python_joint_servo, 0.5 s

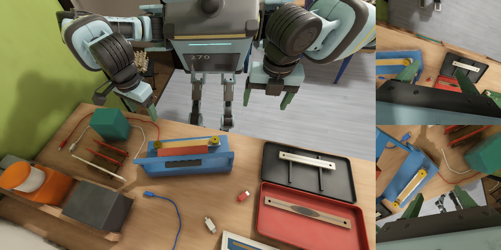R joints 152 34 -102 91 -65 95 77, 528 -182 203, 1 0 -100, -38 -92 0, 77. L joints 146 37 -87 97 -68 105 -122, 490 180 223, 0 0 -100, 9 100 0, 90. Torso joints 343. Camera 841 56 624, -54 -17 -82, -14 98 -11
right.servo_j([2.659, 0.600, -1.785, 1.582, -1.135, 1.661, 1.348])
right.gripper.move(0.077)
left.servo_j([2.540, 0.650, -1.514, 1.694, -1.190, 1.831, -2.124])
left.gripper.move(0.090)
torso.move(0.343)

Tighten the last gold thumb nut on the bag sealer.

right.servo_j([2.748, 0.703, -1.779, 1.711, -1.069, 1.714, 1.388])
right.gripper.move(0.088)
left.servo_j([2.538, 0.650, -1.516, 1.695, -1.191, 1.830, -2.124])
torso.move(0.344)
